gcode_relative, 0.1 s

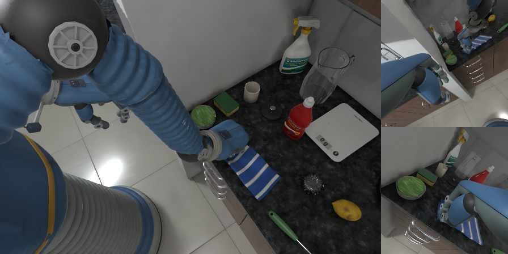R 710 -174 27, 0 0 -100, 99 11 0, 0, tips 27 62 198, 42 81 200, 13 81 200, -18 66 94. L 418 70 193, -1 0 -100, -100 0 1, 36, tips 26 -43 198, 42 -105 200, 11 -106 199, -18 -65 107. Camera 488 -458 865, 17 46 -87, 85 -52 -10

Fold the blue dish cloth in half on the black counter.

T1 G91 G1 X0.1 Y-0.1 Z0.6
T1 M100 (thumb) -0.1 -1.7 0.9
T2 G91 G1 X0.0 Y0.0 Z0.0 A0.0 B0.0 C0.0 S36.0
